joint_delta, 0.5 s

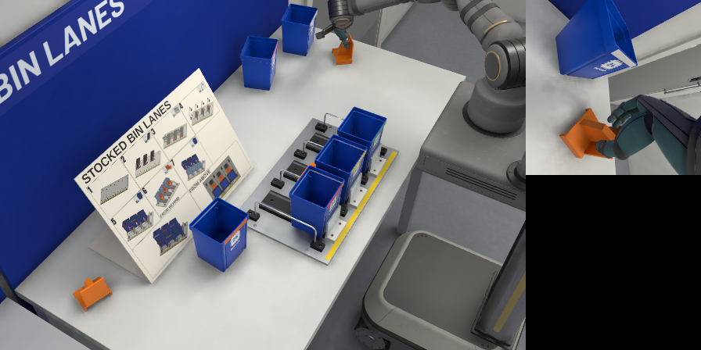R joints 46 77 55 71 -108 69 77, 566 -245 65, -27 -22 -94, 63 -78 0, 32, tips 13 17 104, 18 61 105, 3 62 105. Torso joints 594. Base. Camera -32 1212 1159, 35 -57 -74, -86 -52 -1

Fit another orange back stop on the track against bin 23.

R500528502491474496510501t500500500m500500500
